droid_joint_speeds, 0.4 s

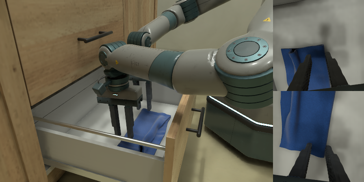R joints 64 -20 -97 52 74 -78 -15, 511 245 145, -8 0 -100, 100 0 -8, 33. L joints 28 54 -40 96 61 -91 117, 511 448 148, -8 -1 -100, 100 0 -8, 33. Torso joints 150. Camera 279 958 558, 32 -85 -42, -94 -35 0

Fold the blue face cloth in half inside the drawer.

[-0.02, -0.03, 0.01, -0.12, 0.01, 0.01, -0.09, 0.74, 0.03, -0.04, -0.02, -0.07, -0.03, -0.01, -0.02, 0.74, 0.000]
